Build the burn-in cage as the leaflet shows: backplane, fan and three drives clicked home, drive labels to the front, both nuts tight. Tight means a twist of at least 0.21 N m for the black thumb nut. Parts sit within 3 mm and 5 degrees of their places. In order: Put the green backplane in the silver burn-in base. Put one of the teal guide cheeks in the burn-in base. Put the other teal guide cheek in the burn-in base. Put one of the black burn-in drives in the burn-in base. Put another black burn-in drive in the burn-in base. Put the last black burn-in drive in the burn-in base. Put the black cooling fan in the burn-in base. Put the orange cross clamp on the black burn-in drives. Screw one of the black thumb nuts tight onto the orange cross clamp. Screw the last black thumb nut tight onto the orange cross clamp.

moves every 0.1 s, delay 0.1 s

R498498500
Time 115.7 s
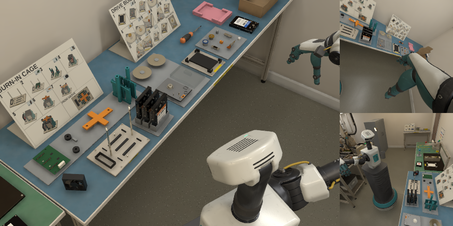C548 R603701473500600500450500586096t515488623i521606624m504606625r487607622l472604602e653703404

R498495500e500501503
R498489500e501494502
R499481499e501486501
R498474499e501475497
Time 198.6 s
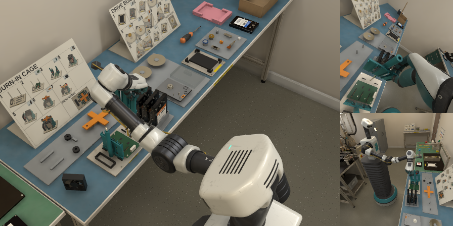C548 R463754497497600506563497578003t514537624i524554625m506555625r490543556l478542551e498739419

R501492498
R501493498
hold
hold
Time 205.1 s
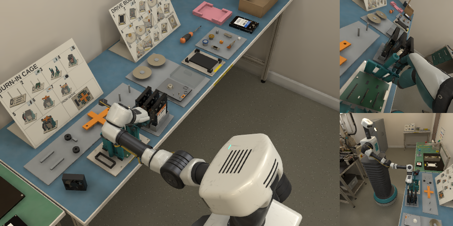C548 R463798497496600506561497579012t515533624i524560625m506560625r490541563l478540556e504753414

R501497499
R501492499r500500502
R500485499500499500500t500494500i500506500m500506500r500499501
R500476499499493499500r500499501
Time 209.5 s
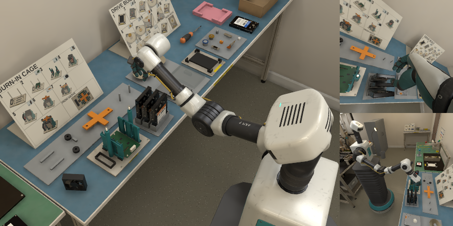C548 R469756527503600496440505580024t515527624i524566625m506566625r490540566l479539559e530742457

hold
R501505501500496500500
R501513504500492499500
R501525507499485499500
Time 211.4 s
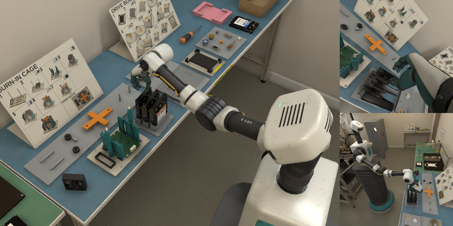C548 R468779533508600496414509550024t515527624i524566625m506566625r490540566l479539559e534739461

R501508499
R501511499
R501513499
R501512498t500504500i500496500m500496500
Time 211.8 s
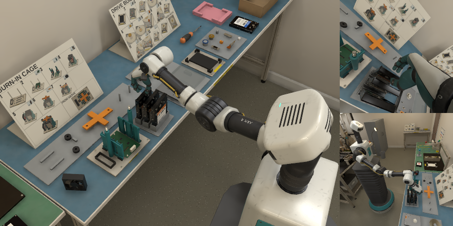C548 R469784534508600496414509550024t515527624i524566625m506566625r490540566l479539559e534740461

R501509498
R501506498t500501500i500496500m500496500
Rt500497500i500496500m500496500
Rt501500500i500501500m500501500
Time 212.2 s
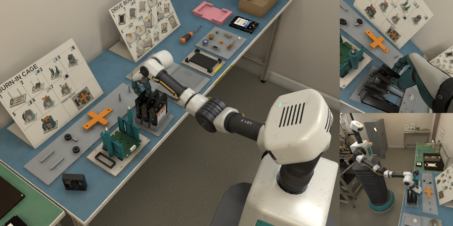C548 R469787534508600496414509550019t514528624i524562625m506562625r490540566l479539559e534741461

Rt502512498i499497499m500497499r500500499l500500499
Rt502522493i498492497m499492496r500500497l501500497
Rt503527489i498487495m499488494
Rt503525490m499487494r500500497l501501497
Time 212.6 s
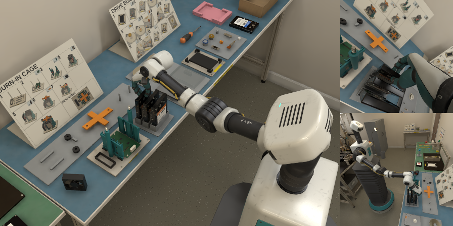C548 R469787534508600496414509550015t515532623i523562625m506562624r490540563l479539557e534741461

Ri498486495m500486494r500500497l501500497
Rl500500498
Rm499487495r500500497l500500498
Rr500500497l500500498
hold
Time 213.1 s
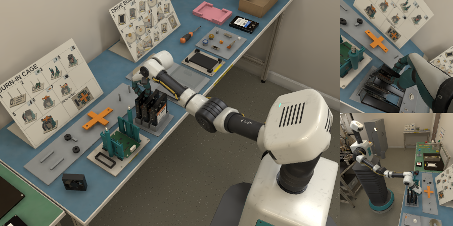C548 R469787534508600496414509550014t515532624i523561625m507561625r490540561l479539554e534741461

Rr500501498l500501498
hold
hold
R501493498t503525490r499501499l500501499
R501486498
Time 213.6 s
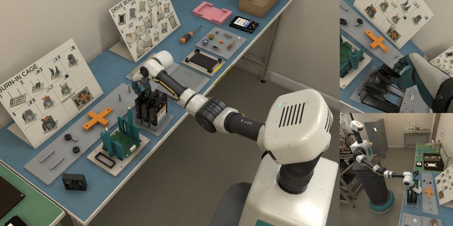C548 R469787533508600496414509550015t515532624i523561625m505561625r490541557l479541551e534741461

R501476498
R501468498m500487494r500501499l500501500
R501461498
R501454498
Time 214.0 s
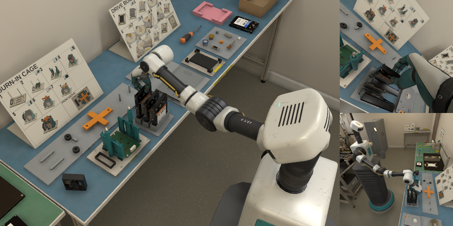C548 R469777534507600496414509550014t515532624i523561625m506561625r490542556l478542551e534739462

R501447498500501500500
R501443498
R501441498500501501500t502525491r500501499
R500440498500501501500
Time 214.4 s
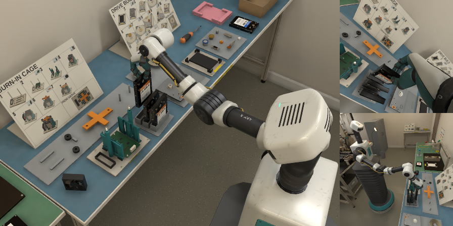C548 R469756534507600496415508551014t515532624i523561625m506561625r490542556l478542551e531731464

R500441496
R499446492500502500500
R497457483
R494469472
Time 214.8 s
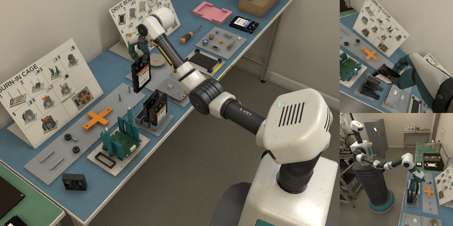C548 R468737532506600496416507553014t515532624i523561625m506561625r490543556l478542551e528722464

R490484460500501500500
R487495452
R486501446500501500500
R486503443500501500500
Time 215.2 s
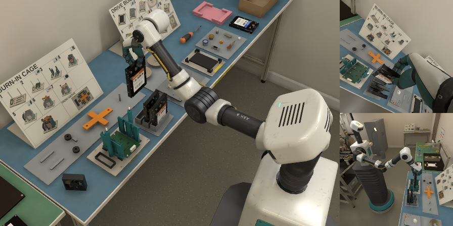C548 R464732516506600496416507554014t515532624i523561625m506561625r490543556l478542551e524727459

R485504443500502500500
R486505445t501525490
R488511452500501501500
R490520461
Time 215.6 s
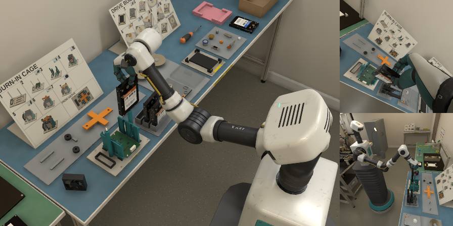C548 R457736492505600497418506556014t514532624i523561625m506561625r490543556l478542551e517740443

R494533475500501500500
R497541487
R499542494500501500500
R500535497
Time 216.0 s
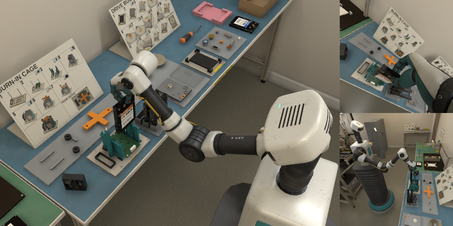C548 R455752486505600497418506557014t514532624i523561625m506561625r490543556l478542551e520751435

R501521498
R501511498
R500503498
R500500498
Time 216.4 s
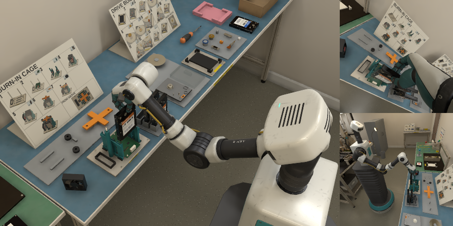C548 R455759485504600497418506558014t514532624i523561625m506561625r490543556l478542551e523755434

hold
hold
hold
hold
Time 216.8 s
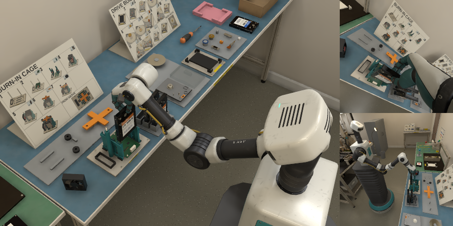C548 R455759485504600497418506558014t514532624i523561625m506561625r490543556l478542551e523756433

hold
R503497497501501503500
R507498495503501506500
R512499492505501510500
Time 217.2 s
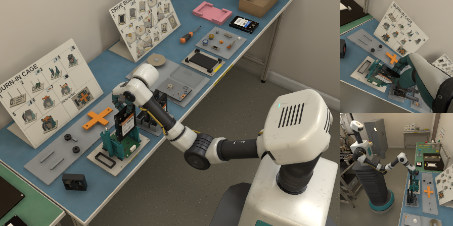C548 R456760485500600498419501558014t514532624i523561625m506561625r490543556l478542551e525758433

R514499490506500513500i499488496m500486493
R514499490505500513500
R512499492504500510500
R507500496503501506500
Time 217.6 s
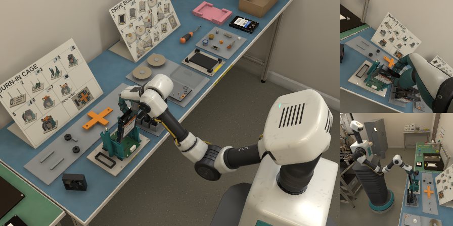C548 R460760482484599506420484558014t514532624i524561625m507561625r490543556l478542551e534768428

R503501499
R501500500501500500500
R502499500502500498500
R500499497504500497500
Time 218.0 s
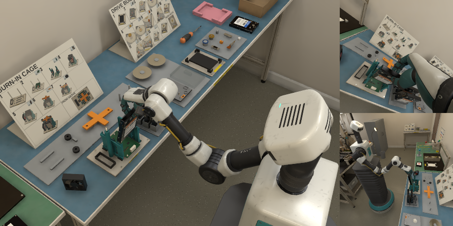C548 R461762483483598508421482558014t514532624i524561625m507561625r490543556l478542551e536770427

R498499493505501497500
R499499491503501497500
R502498493500500497500
R500498498498500495500
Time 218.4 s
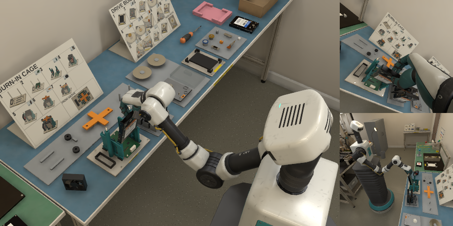C548 R460762481487598512421482558014t514532624i524561625m507561625r490543556l478542551e534769423

R496498502496500493500
R489499507493500491500
R485499510491500489500
R485498510492500490500
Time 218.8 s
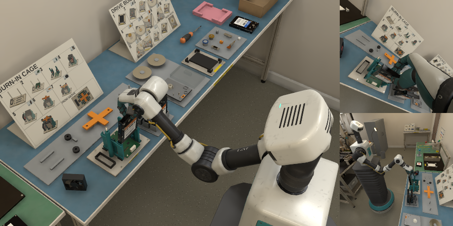C548 R458763483497600504419495559014t514532624i524561625m507561625r490543556l478542551e529765427

R489498506493500492500
R495497503
R499496500t503525490
hold
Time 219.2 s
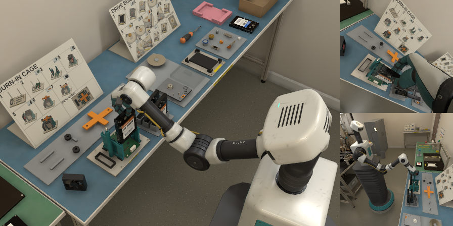C548 R454763485507600496420508559014t515532624i524561625m507561625r490543556l478542551e523756433

hold
hold
R500504498
R500513499501500501500
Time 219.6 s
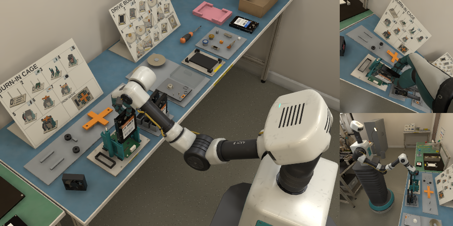C548 R454763485507600496420508559014t515532624i524561625m507561625r490543556l478542551e523756432

R501524499501500502500
R501530499
R501531498
R501528498
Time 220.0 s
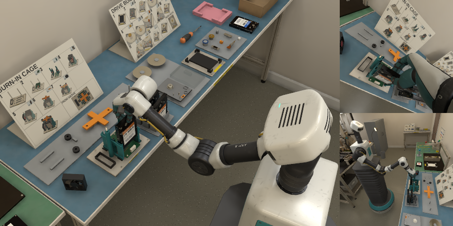C548 R454775485505600497419506559014t515532624i524561625m507561625r490543556l478542551e527761431

R500520498
R500513498
R500506498
R501502499
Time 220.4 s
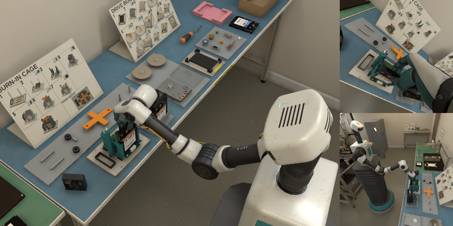C548 R454784485505600497419506559014t515532624i524561625m507561625r490543556l478542551e530764429

hold
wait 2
R500501498
R500503498
R501506498
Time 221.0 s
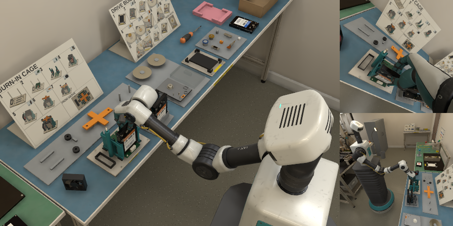C548 R454784485505600497419505559014t515532624i524561625m507561625r490543556l478542551e530765429

R501510498
R501513498
R501515498
R501515498
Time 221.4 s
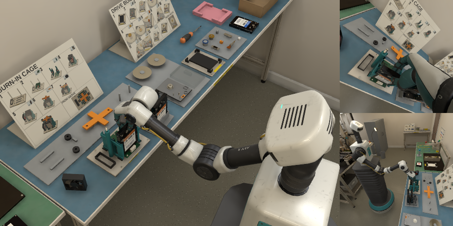C548 R454784485503600498419504559014t515531624i524560624m507560624r490543556l478542551e531765429

R501515498t503527490m499490496
R501515498
hold
hold
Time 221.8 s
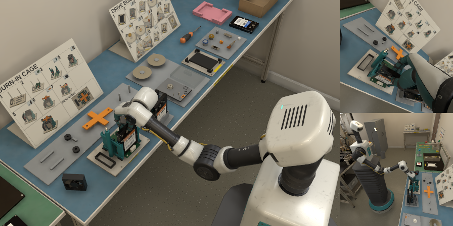C548 R454785485503600498419504559014t514530624i524559624m507560623r490543556l478542551e531765429

R501510498
R501507498
R500502498
R501497498
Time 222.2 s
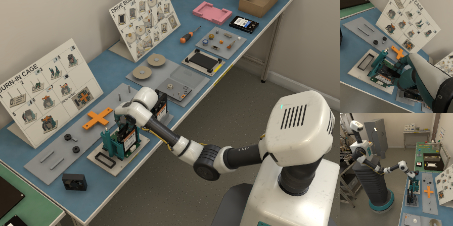C548 R454785485504600497419505559014t515531624i524560624m507560623r490543556l478542551e531765429

R501495498
R500494498
hold
R501494498
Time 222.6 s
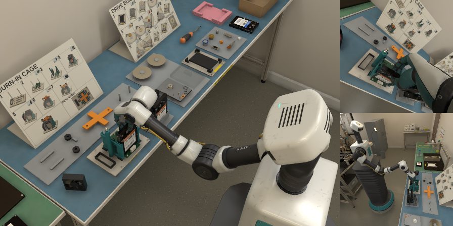C548 R454785485505600497419506559014t515531624i524560625m507560624r490543556l478542551e531765429

hold
Ri498488496m499488495
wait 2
R500496499t501514496i499494498m499494498
R500497499t500499500i500500499m500499500
Rt500498500i500502500m500502500
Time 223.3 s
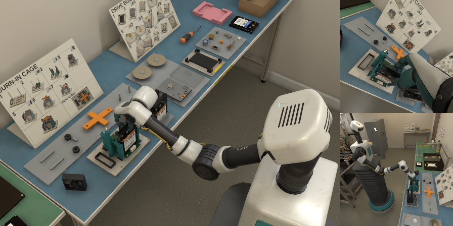C548 R454785485505600497419505559016t515530625i524561625m507561625r490543556l478542551e531765429

Rt500498500i500503500m500503500
R501499498
Ri500501500m500501500
hold
Rr500499501l500499501
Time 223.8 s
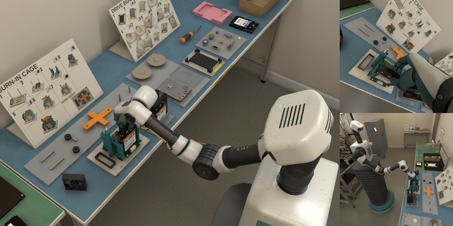C548 R454784485505600497419505559021t514528624i524564625m507564625r490543556l478542551e530765429

Rr500499502
R501500498l500500502
Ri500501500m500501500r500499506l500499503
Rt501501500
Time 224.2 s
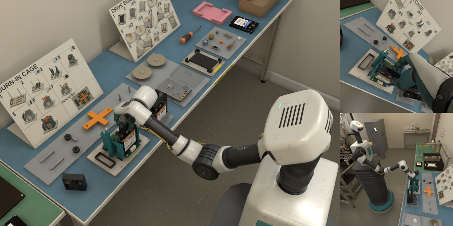C548 R454785485505600497419506559021t514528624i524563625m507564625r490542557l478541552e531765429

R500498499r500499503l501498505
Rr500500502l501499504
Rr500500502l501499504
R501494499
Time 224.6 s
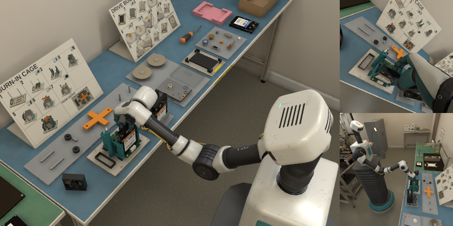C548 R454785485505600497419506559021t515528625i524564625m507565625r490541562l478539557e531765429

R501488499r500500502
R500476499500499500500t500499500i500502501m499502501
R500462498r500499501
R503455503500498499500i500501500
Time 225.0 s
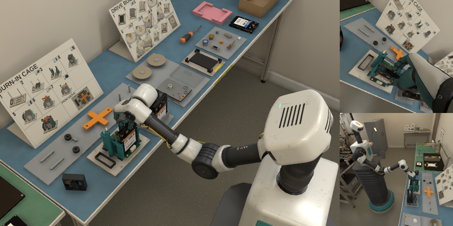C548 R454780485505600497419506559022t515528625i524565625m507565625r490541565l479539559e529764430

R507458510500498499500
R513471523499498499500r500500501
R521487537499498500500
R526499546499497500500
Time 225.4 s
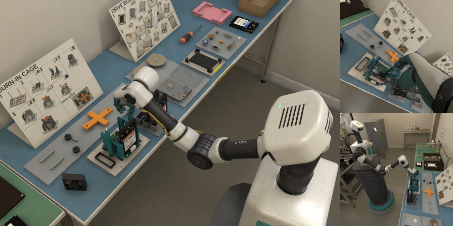C548 R458765492506600496418507556024t515527625i524566625m506566626r490540566l479539559e529756441

R528504549
R528504549500498500500
R527505548500498500500
R526507546500497500500
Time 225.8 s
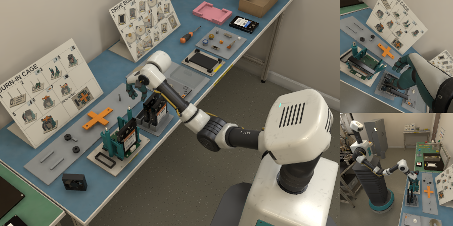C548 R469767513507600496416508553024t515527625i524566625m506566626r490540566l479539559e539752456

R523512542500497500500
R518518531
R509522514500499500500
R503520501
